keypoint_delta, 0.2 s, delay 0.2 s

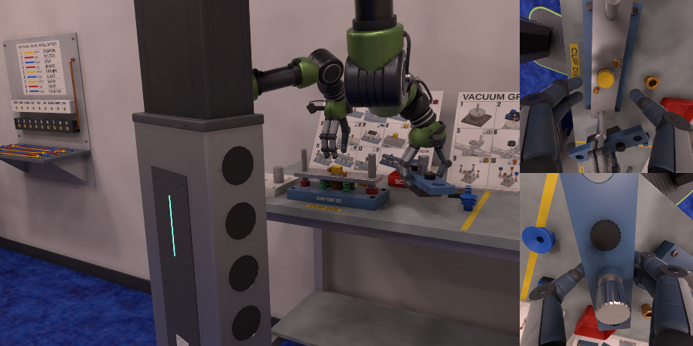R 401 313 1182, -5 100 0, -100 -5 -3, 49, tips 0 -30 145, 12 35 147, -12 35 147. L 200 246 1288, 0 100 0, 55 0 84, 65, tips 0 42 145, 12 -40 146, -12 -41 146. Base. Camera 387, -1 23 97, 100 5 0

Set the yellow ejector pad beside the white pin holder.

R499513500486499501517500502t500541480i500464488m500464488 L499500500503500504498500496t500500500i500500500m500500500 B500500500
